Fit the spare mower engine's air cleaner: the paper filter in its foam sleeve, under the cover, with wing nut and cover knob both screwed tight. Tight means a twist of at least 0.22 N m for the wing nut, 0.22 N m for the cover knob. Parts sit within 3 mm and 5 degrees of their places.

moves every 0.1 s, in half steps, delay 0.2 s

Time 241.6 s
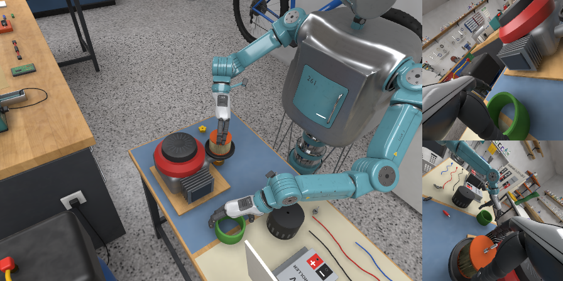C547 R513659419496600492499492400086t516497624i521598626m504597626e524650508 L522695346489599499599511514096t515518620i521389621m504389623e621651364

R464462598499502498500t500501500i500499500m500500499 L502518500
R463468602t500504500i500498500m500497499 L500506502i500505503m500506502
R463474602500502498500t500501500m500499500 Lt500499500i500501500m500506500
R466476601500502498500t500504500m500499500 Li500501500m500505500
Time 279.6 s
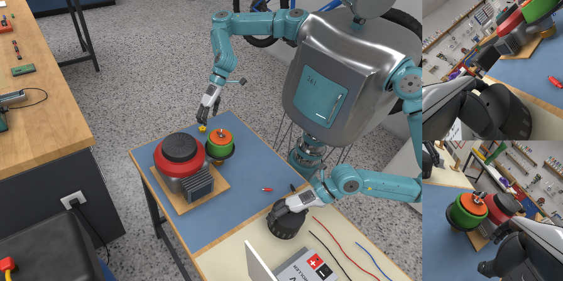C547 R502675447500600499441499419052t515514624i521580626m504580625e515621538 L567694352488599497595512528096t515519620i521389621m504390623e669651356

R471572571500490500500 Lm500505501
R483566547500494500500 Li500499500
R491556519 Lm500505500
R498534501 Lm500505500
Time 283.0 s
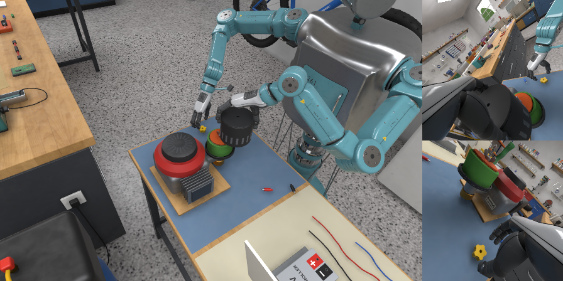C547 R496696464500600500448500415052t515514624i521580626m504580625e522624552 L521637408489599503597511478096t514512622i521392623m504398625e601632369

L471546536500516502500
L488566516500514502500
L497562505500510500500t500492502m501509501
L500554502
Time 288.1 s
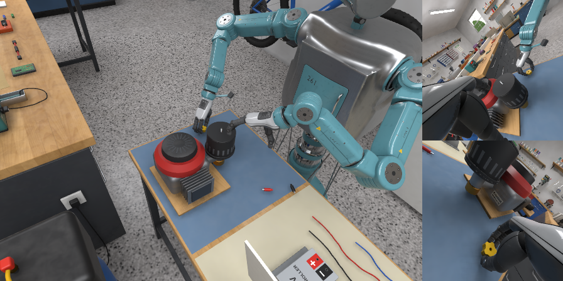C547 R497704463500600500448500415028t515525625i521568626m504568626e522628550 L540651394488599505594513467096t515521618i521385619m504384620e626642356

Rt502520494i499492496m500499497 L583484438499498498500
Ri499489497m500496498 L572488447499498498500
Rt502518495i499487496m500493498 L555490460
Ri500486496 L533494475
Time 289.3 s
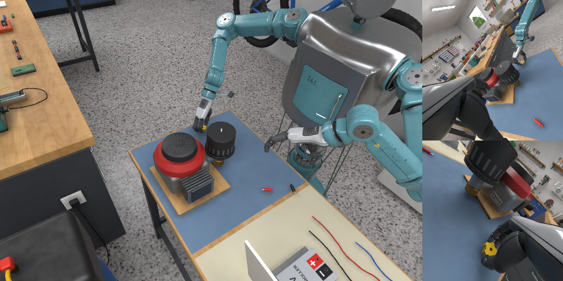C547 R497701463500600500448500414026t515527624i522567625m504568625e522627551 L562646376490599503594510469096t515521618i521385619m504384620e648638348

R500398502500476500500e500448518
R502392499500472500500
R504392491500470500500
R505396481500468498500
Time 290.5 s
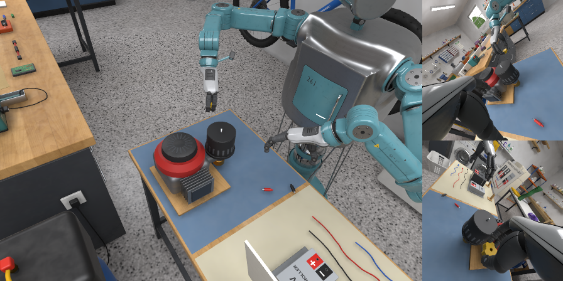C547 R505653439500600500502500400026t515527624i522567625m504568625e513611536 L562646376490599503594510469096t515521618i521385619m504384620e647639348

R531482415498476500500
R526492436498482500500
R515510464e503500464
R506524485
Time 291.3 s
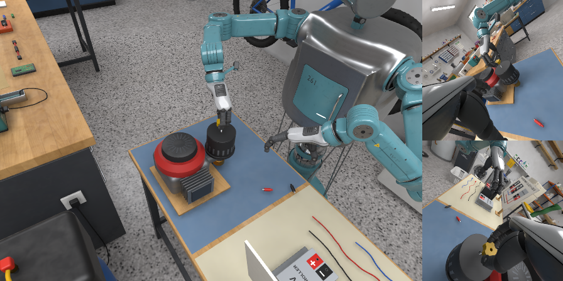C547 R513652417501600500524500403026t515527624i522567625m504568625e511611511 L562646376490599503594510469096t515521618i521385619m504384620e648638348

hold
hold
R500500500
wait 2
R504502499498500501500
R507506496496500501500
R505510497
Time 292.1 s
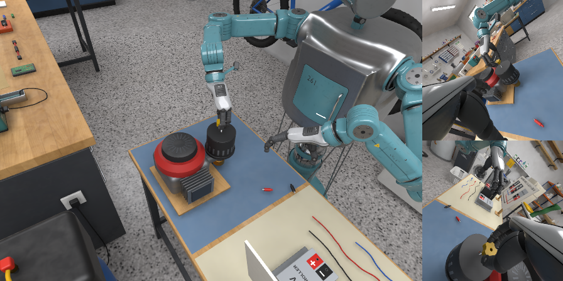C547 R513652417500600499524499403026t515527624i522567625m504568625e511611511 L562646376490599503594510469096t515521618i521385619m504384620e648638348

R502514499
R500516500
R500516500
R500514500
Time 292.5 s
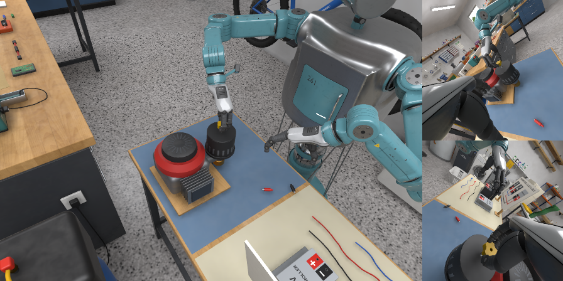C547 R514654416500600498524498403026t515527624i522567625m504568625e511613511 L562646376490599503594510469096t515521618i521385619m504384620e648638348

R500512500
R500508500
hold
hold
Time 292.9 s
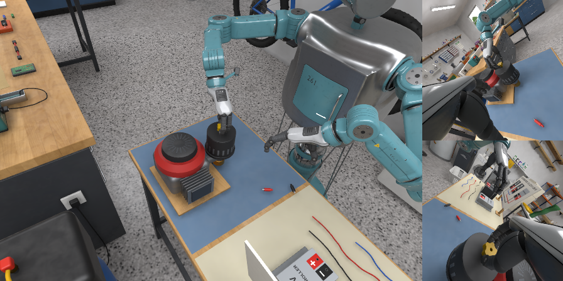C547 R514657417500600498524498403026t515527624i522567625m504568625e511614511 L562646376490599503594510469096t515521618i521385619m504384620e648638348

R499502498502514500500t502516496i498489497m501494498
R497500497504534499500t502514496
R498502500504560499500t502514497i498490498m501495499
R498502500502580500500t502513497i499491498e499500504
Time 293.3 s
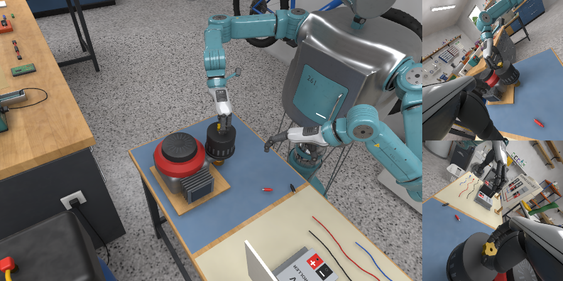C547 R514657416500600499517499402026t515527624i521567625m504568625e511614511 L562646376490599503594510469096t515521618i521385619m504384620e648638348

R498502500500594500500t501512497m501496499
R498502500500602500500
R498502500500606500500
R498502500500606502500
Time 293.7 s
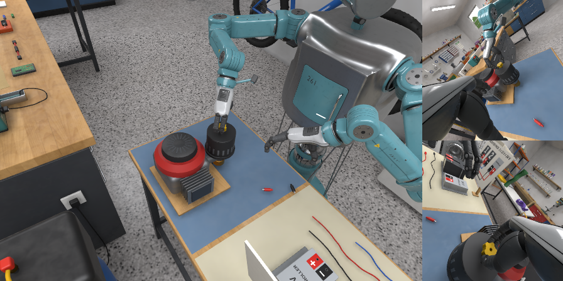C547 R514657416500600500452500412026t516526624i521568625m505568625e511613509 L562646376490599503594510469096t515521618i521385619m504384620e648639348

R498502501500606500500e516488417
R498502501500606500500i500492498e523486411
R498502501502606500500e530482409
R500504502502606500500e536462408
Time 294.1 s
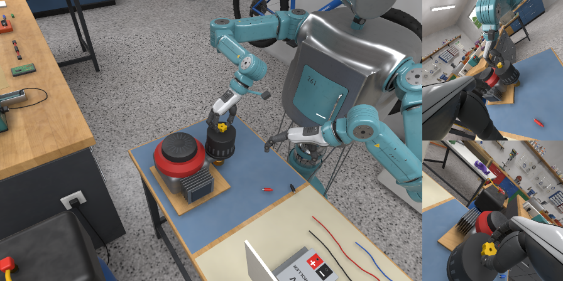C547 R514657416500600500405500469027t516526624i521567625m505567625e514611494 L562646376490599503594510469096t515521618i521385619m504384620e648638348

R500504502502606500500e541440413
R499502504502606500500t500511497i499493498m500497499e548436419
R499502504500606500500t500505499i499497499m500499499e553444424
R499502504500604500500t500501500i500501500m500501500e558456432
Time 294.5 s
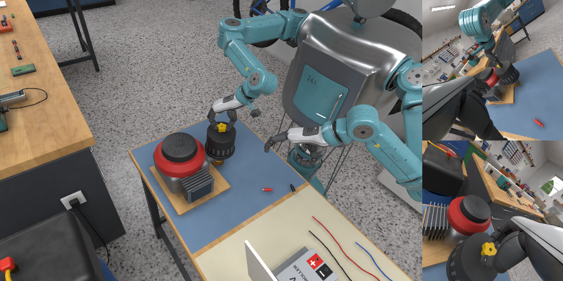C547 R513657416500600500410500543027t516526624i521567625m505567625e522601476 L562646376490599503594510469096t515521618i521385619m504384620e648638348

R499500504500542500500t500499500i500502500e530462468
R500500502500456500500t500499500i500502501m500502501e491462522
R500502502500400500500t500499500i500502500m500503500e465462560
R501500502500384500500t499498500i500504500m500505500e455474578
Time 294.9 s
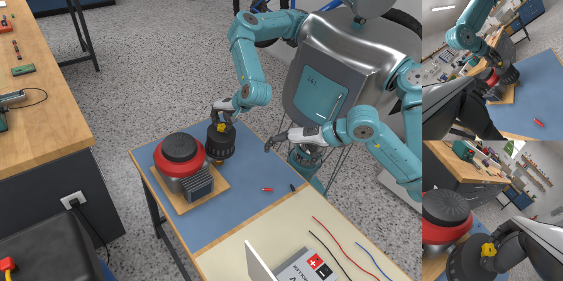C547 R513657416500600500425499566031t517523624i521569625m505568625e528593470 L562646376490599503594510469096t515521618i521385619m504384620e647639348

R502500500500382498500t498496500i500506500m500506500e454480588
R502500499500380498500t498495500i500505500e457488595
R503500497499380498500t499497500m499502500e460492599
R504500499499380498500m499501500e465504603
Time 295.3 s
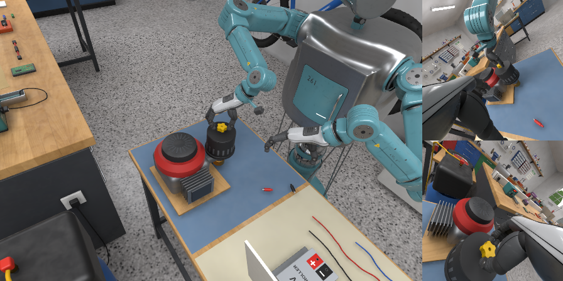C547 R513657417499600501400499501039t516520624i521573626m505574625e521589481 L562646376490599503594510469096t515521618i521385619m504384620e648638348

R504498501498384500500t500501500e473510596
R502498500498388500500e478514583
R502498500499396498500e487512563
R500498500499408498500
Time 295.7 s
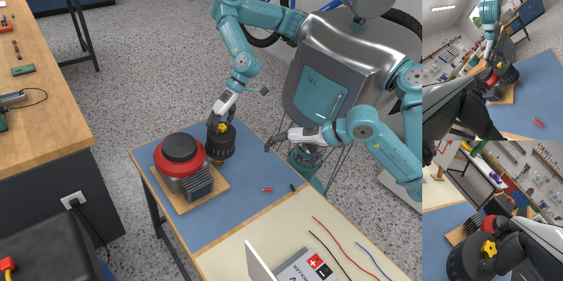C547 R514658417500600501439501421042t515518624i521575625m504575625e513589505 L562646376490599503594510469096t515521618i521385619m504384620e647639348

R500498500498418500500
R500498500498424500500
R499498498498424500500e490560506
R499498498498422500500e490582491
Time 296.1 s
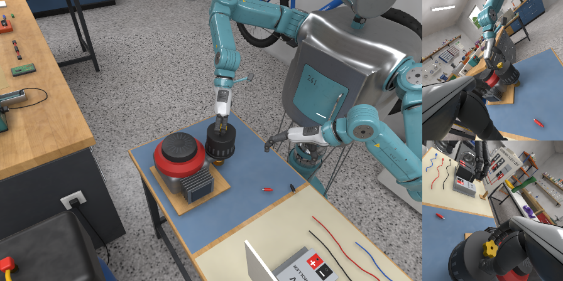C547 R514658417500600501495501400042t515518625i521575625m504575625e512593511 L562646376490599503594510469096t515521618i521385619m504384620e648638348

R500500500498414500500t500505500i500495500m500495500e497590470
R500500500500402500500t500511500i500489500m500490500e506574442
R502498500498426500500t500512500i500488500m500488500
R502502500500502500500t500512500i500499500m500488500
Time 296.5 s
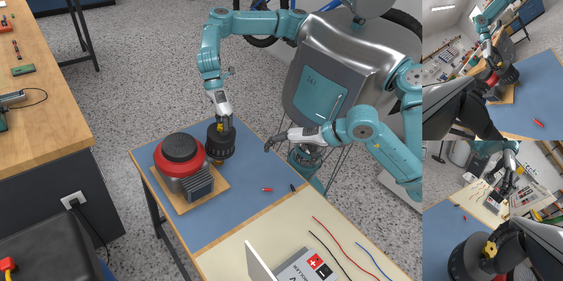C547 R514657417500600500553500415034t515523625i521571626m504571625e511610505 L562646376490599503594510469096t515521618i521385619m504384620e648638348

R498502500501572502500t500502499i500499499m500501499
R498502501500596502500t501508497i499496498m500501498e493464556
R500502500498592500500t501511495i499491497m500498497
R500500500498588500500t501510497m500495498
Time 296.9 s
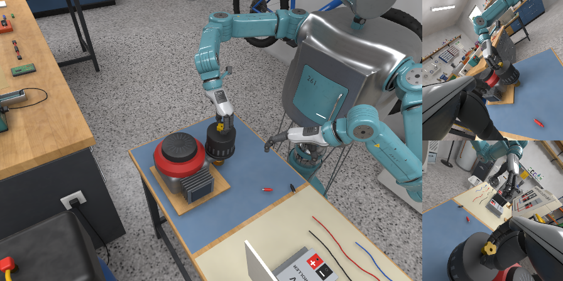C547 R514657417499600501528501404028t515527625i521569625m504570625e511608510 L562646376490599503594510469096t515521618i521385619m504384620e648638348

R500500500500588500500t501511497i500490498m500494499e501480504
R498500500500588500500e501488486
R498500500500596500500
R498500500500604502500i499491498
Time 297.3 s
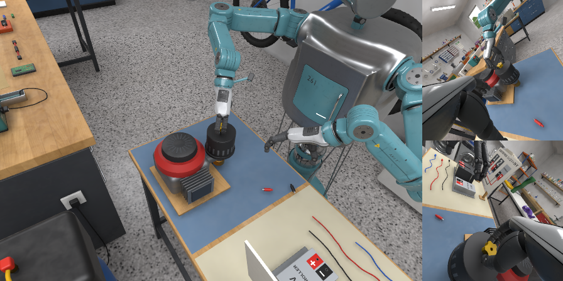C547 R514657416500600501474501403026t515527624i522568625m504569625e511603512 L562646376490599503594510469096t515521618i521385619m504384620e648638348

R498500500500612502500
R498500500500616502500e520492408
R498500501500618502500e528494400
R498498501502618500500e536496400
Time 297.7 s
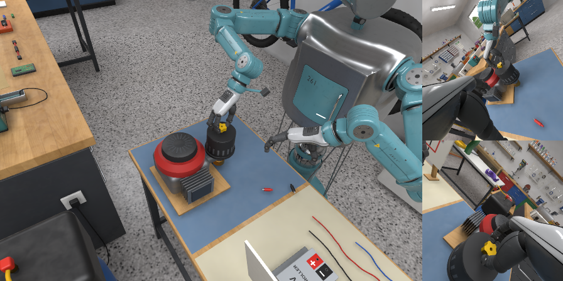C547 R514657416500600500410500456026t516527624i522567625m504568625e513602497 L562646376490599503594510469096t515521618i521385619m504384620e647639348

R500500502502618500500e546486402
R500500502502616500500t500511498i499493498m501497499e555466406
R500500502501616502500t500505499i499497499m500499499e562458412
R500500502500614502500t500500499i500501500m500501500e562474422
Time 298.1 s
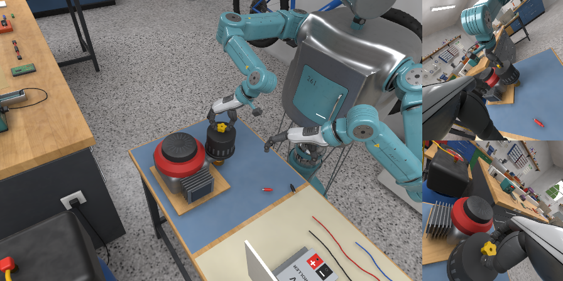C547 R513657416500600500404500528026t516526624i522567625m504567625e519601481 L562646376490599503594510469096t515521618i521385619m504384620e647638348

R500498502500550502500t500499500e531482466
R500500502500460500500t500499500i500502500m500502500e489474522
R500500502500400500500t500498500i500502500m500502500e464466557
R500500500500384500500t500497500i500504500m500504500e452476579
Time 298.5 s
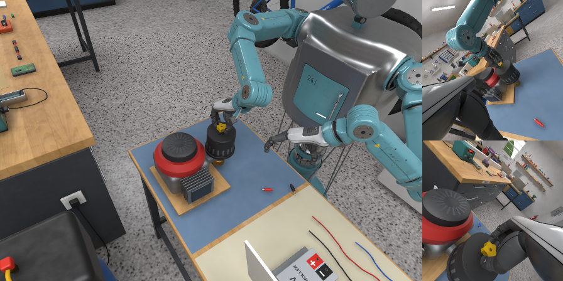C547 R513657416500600500425499566030t516524624i522569625m504569625e528593469 L562646376490599503594510469096t515521618i521385619m504384620e648638348

R502498500500382500500t499495500i500506500m500506500e452482589
R501500502500382498500t499495500e454488596 Le500498500
R500498500499382498500t499497500i499503500e462490600
R502498499499382498500e466498601
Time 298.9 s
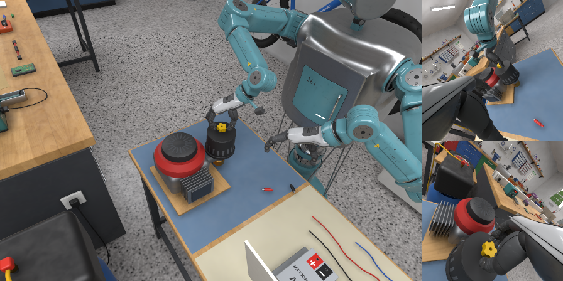C547 R514658416499600501400499499039t516520624i522573625m504574625e521589481 L562646376490599503594510469096t515521618i521385619m504384620e647639348

R504500501498386500500e473510594
R500498500498390500500e480510582
R500500500499398498500
R498498500499410498500
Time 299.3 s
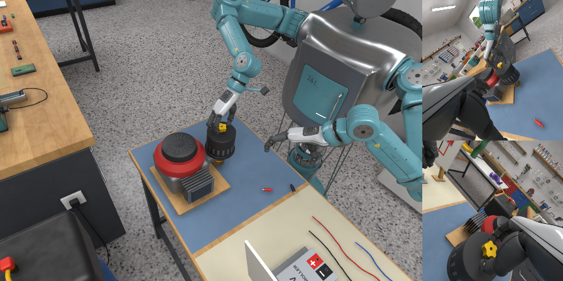C547 R514657416500600501440501420043t515518624i521575625m504575625e514589505 L562646376490599503594510469096t515521618i521385619m504384620e648638348

R498498500498420500500
R498498500498424500500
R498498500498424500500e489560502
R498500500500422500500e490582489
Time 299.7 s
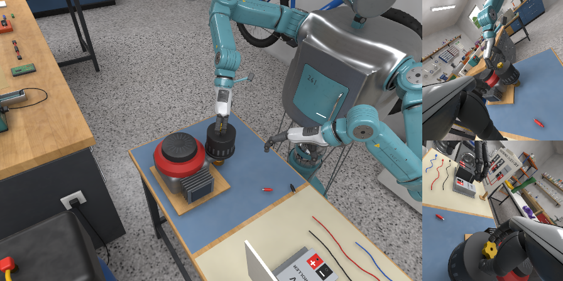C547 R514657417500600501489501401043t515518624i521575625m504576625e512592510 L562646376490599503594510469096t515521618i521385619m504384620e648638348

R498502500500416500500t500505500i500495500m500495500e497592470
R498500500500402500500t500511500i500489500m500490500e508572442
R500502502498424500500t500512500i500488500m500488500
R500502500500502500500t500511500i500493500m500488500
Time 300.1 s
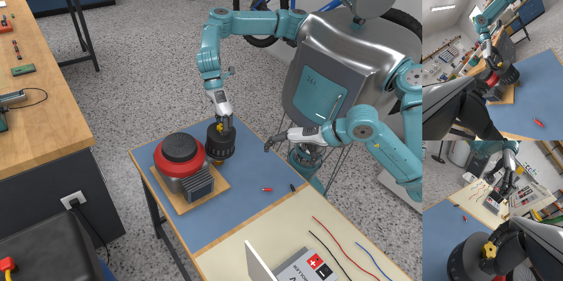C547 R514657416500600501545500411038t515520624i521573625m504573625e511606508 L562646376490599503594510469096t515521618i521385619m504384620e648638348

R500502500501572502500t500500499i500498499m501500500
R498502501500596502500t500506498i500496498m501501499
R498502501498594500500t501511497i499492498m501499498e496460542
R498502500498590500500i499490498m500496498e498462524
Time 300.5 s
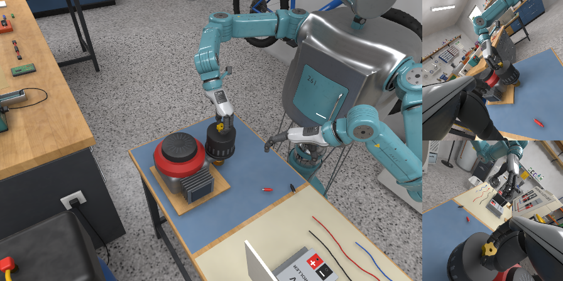C547 R514657416500600501529501404028t515525624i522568626m504568626e511609509 L562646376490599503594510469096t515521618i521385619m504384620e648638348

R500502500500588500500t501512497i499489497m500494498e501476506
R498502501500588500500
R498500501500596502500i499490497
R498500500500606502500
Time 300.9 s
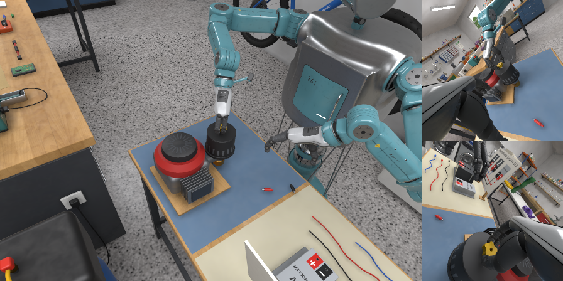C547 R514657416501600501474501403026t515526624i522568626m504568625e511604512 L562646376490599503594510469096t515521618i521385619m504384620e648638348

R498500500500612502500
R498500501500614502500e520492408
R498500501500616502500e528494400
R500500502501618502500e537496398
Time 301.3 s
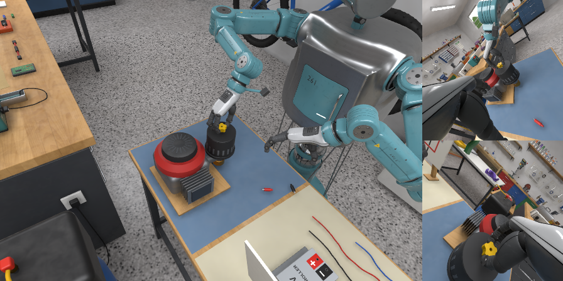C547 R514657416501600500415501447026t515526624i522568625m504567625e512603502 L562646376490599503594510469096t515521618i521385619m504384620e648638348

R500500502502618500500e547478400
R500500502502616500500t501511497i499492498m500497499e556458404
R501500504501616502500t500505499i500496499m500499499e562458414
R501498504501616502500t499500500i500501500m500501500e559482424
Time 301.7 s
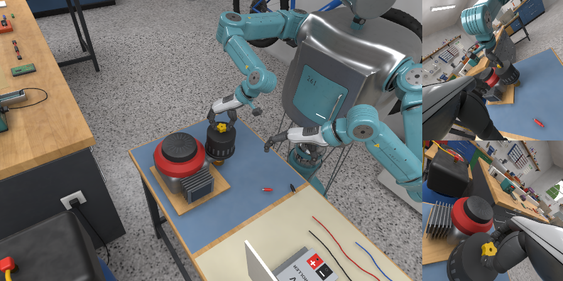C547 R513657416501600500407501538026t516526624i522567625m504566625e522598477 L562646376490599503594510469096t515521618i521385619m504384620e647638348

R501498502500584502500t500499500e541500448
R501500502500538500500t500499500i500502500m500502500e518504478
Rt500498500i500502500m500503500
Rt500497500i500504500m500505500
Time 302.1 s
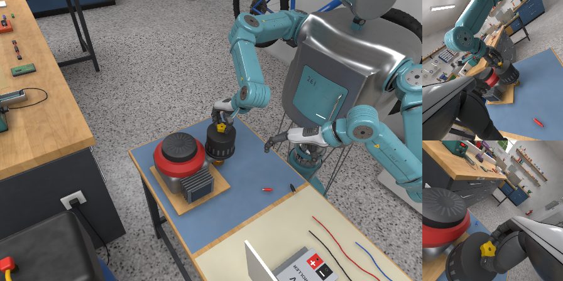C547 R514657416500600500444500583030t515523624i522569625m504567625e530596466 L562646376490599503594510469096t515521618i521385619m504384620e647638348

Rt500495500i500505500m500507500
Rt500495500
Rt500497500i499503500
R499500498500466500500
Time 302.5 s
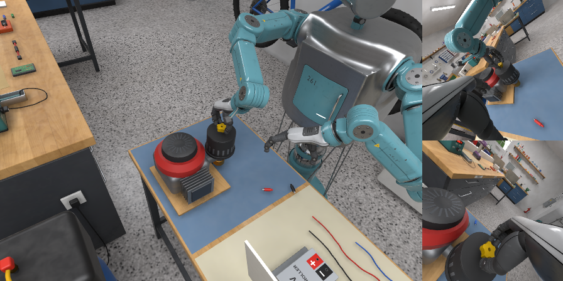C547 R514657417500600501444499583041t515519624i522574625m504574625e530596466 L562646376490599503594510469096t515521618i521385619m504384620e648638348

R499500498500422500500
R498500500500392500500
R500500500498384500500e457462576
R502500499498384500500e458468582
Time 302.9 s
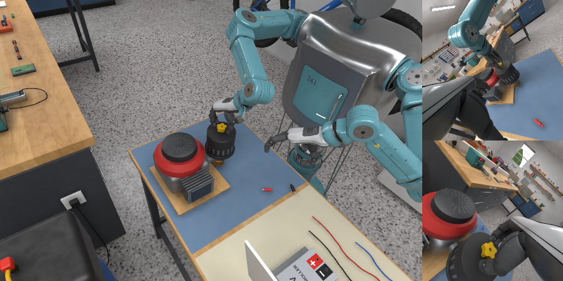C547 R513657416500600501419499558043t515518624i521575625m504575625e528593469 L562646376490599503594510469096t515521618i521385619m504384620e648638348

R502500499500384500500e460480589
R502498500500384500500e463490596
R501500502500384498500e466500599
R500500502500384498500e471512596
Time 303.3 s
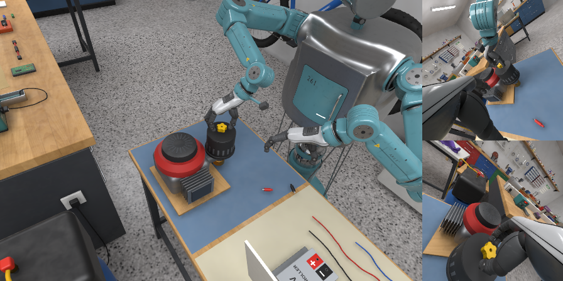C547 R514657416499600500405499468043t515518624i521575625m504575625e518587491 L562646376490599503594510469096t515521618i521385619m504384620e648638348

R500498500500384498500e482504584
R501502502500396498500e490504559
R498500500499414498500e493510537
R496500499499426498500
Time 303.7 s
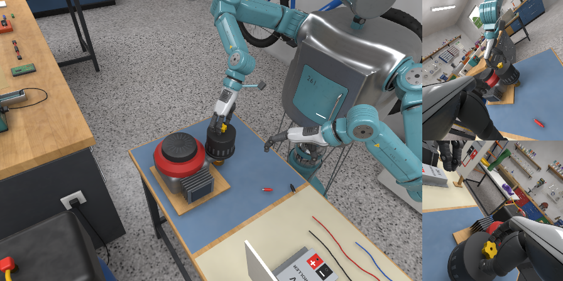C547 R515657416499600501458501409043t515518624i521575625m504575625e514588507 L562646376490599503594510469096t515521618i521385619m504384620e648638348

R496500499499428498500
R498502501500426500500e486568505
R496500501500424500500e489586493
R498500501500418500500t500506500i500495500m500496500e494592474
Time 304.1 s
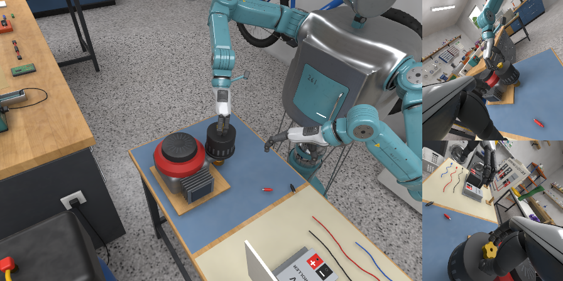C547 R514657416500600501503501400043t515518624i521575625m504575625e512592510 L562646376490599503594510469096t515521618i521385619m504384620e648638348

R500498502500404500500t500511500i500489500m500490500e505574444
R502504500500424500500t500512500i500488500m500489501e507544446
R500500498500500500500t500511500i500491500m500489500e500504500
R500502500501568502500t500501499i500498499m500502500e492478550
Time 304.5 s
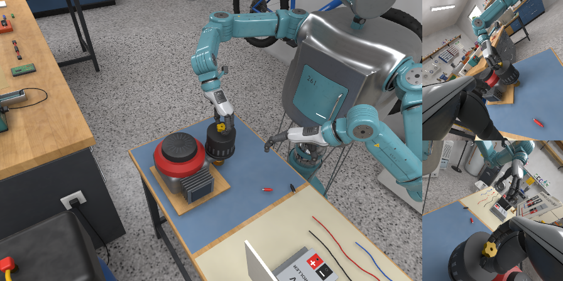C547 R514657417500600500560500420030t515525624i521569626m504569625e511609505 L562646376490599503594510469096t515521618i521385619m504384620e648638348

R500502502500592502500t501508498i500496498m501502499e495464556
R500502500498590500500t502512496i500492497m501499498e498460541
R500500498498586500500m500496498e500462525
R500502500498584500500t502512497i499490497m500495498e500476508
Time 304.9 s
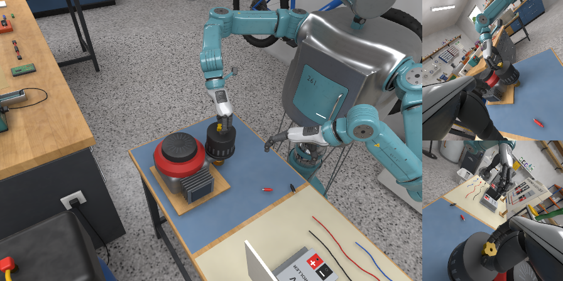C547 R514657416500600501515501401028t515526624i522568625m504569625e511604511 L562646376490599503594510469096t515521618i521385619m504384620e648638348

R498500500500584500500i499490498e501486494
R498500500500590500500e502488474
R498502500500600502500m500496499e506488450
R498502500500610502500e511492429
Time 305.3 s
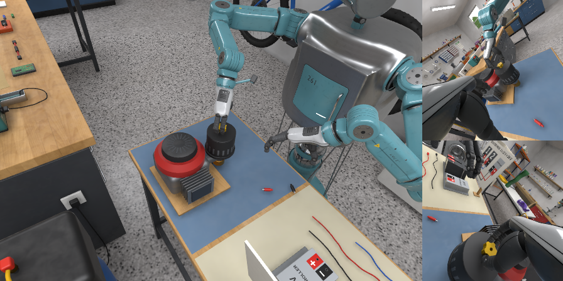C547 R514657416500600501463501407027t515526624i522568625m504568625e511601511 L562646376490599503594510469096t515521618i521385619m504384620e648638348

R498500500500616502500e519494412
R496502501500618500500e526498401
R496502501500618500500e532504401
R498502501502618500500e542498401
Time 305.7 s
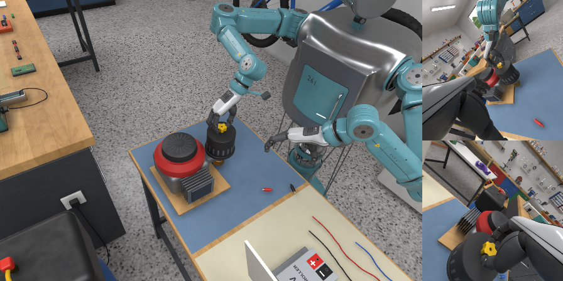C547 R514657416500600500408500460027t515526624i522568626m504567625e513599498 L562646376490599503594510469096t515521618i521385619m504384620e648638348

R500502502502618500500e551482405
R500502502501616502500t501508499i499495499m500499500e561468410
R499502504501616502500t500501500i500499500m500499500e561476418
R501500502500574502500t500499500i500501500m500501500e541484450
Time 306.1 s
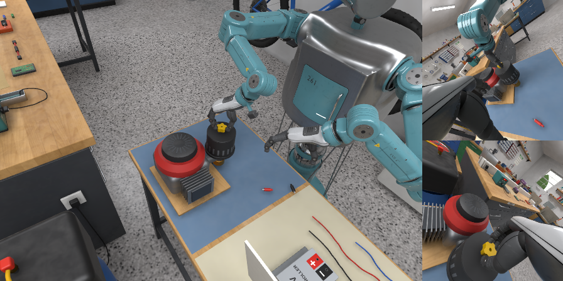C547 R513657416500600500409500542027t515525624i522567626m504566624e521598478 L562646376490599503594510469096t515521618i521385619m504384620e648638348

R500500500500488500500t500499500i500502500m500502500e501480504
R498498500500416500500t500499500i500502500m500503500e472464549
R502500500500386500500t500498500i500503500m500503500e458470572 Le502498500
R502498499500382500500t500494500i500507500m500506500
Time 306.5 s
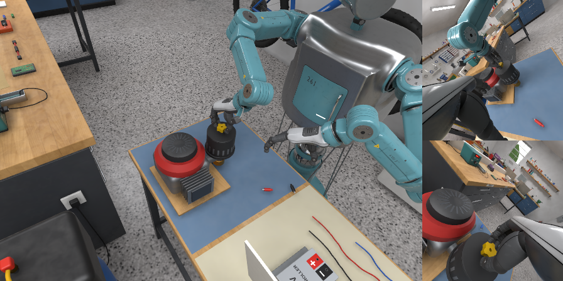C547 R513658416499600500417499555031t515523625i522569626m504568625e526591472 L562646376490599503594510469096t515521618i521385619m504384620e647639347

R502498499500382498500
R502502500500382498500t500497500i500504500m500504501e458492597
R500500500499384498500e463496602
R500498502499386498500e470506598
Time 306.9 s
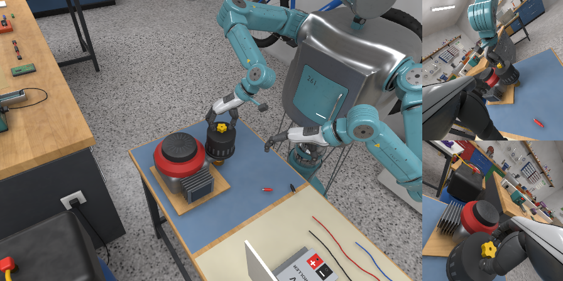C547 R514657416500600501401500484042t515518625i522575626m504574625e520588484 L562646376490599503594510469096t515521618i521385619m504384620e648638348

R500500502498388500500m500501500e477512587
R498502500498396500500
R498500500499408498500
R498498500499420498500
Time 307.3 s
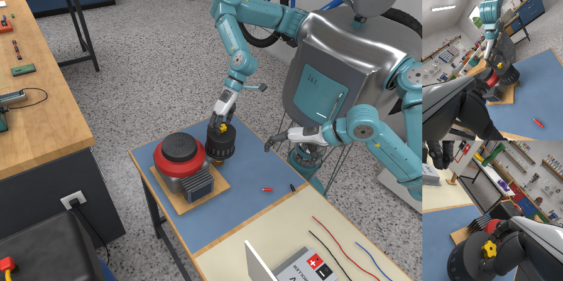C547 R514658416499600501443500418043t515518624i522576626m504575626e514589504 L562646376490599503594510469096t515521618i521385619m504384620e648638348

R498498500499424498500
R499500498500424500500e490554506
R499500498500422500500e489578493
R498502500500418500500t500504500i500495500m500496500e493590478
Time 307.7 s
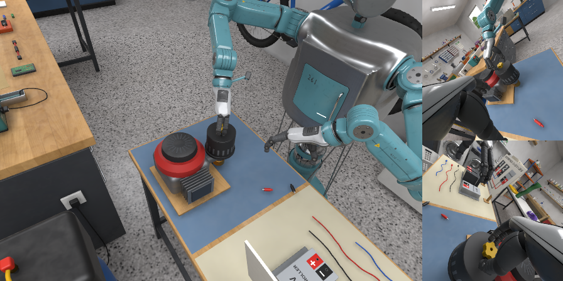C547 R514657416500600501498501400043t515518624i522576626m504576625e512593511 L562646376490599503594510469096t515521618i521385619m504384620e648638348

R498502501500406500500t500509500i500490500m500491500e503580453
R500500502498410500500t500512500i500487500m500488500
R502500500500478500500t500512500i500488500m500487500
R500502500502556500500t500501499i499497499m500500499
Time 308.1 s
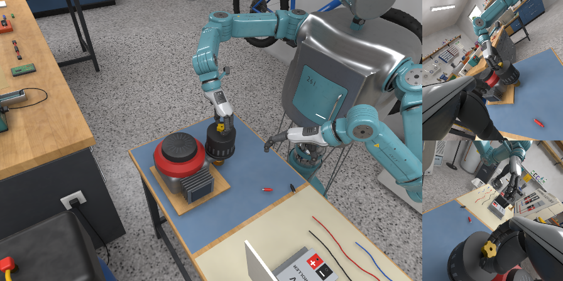C547 R514657416500600500562500421029t515525625i522568626m504568626e512611503 L562646376490599503594510469096t515521618i521385619m504384620e648638348

R500502502501592502500t501507498i499496498m500501499
R498504501500594502500t502512496i499493497m501499498
R498502500498590500500t502512497i499491497m501495498e499460529
R498500500498588500500t501512497i499489497m500493498e500470510
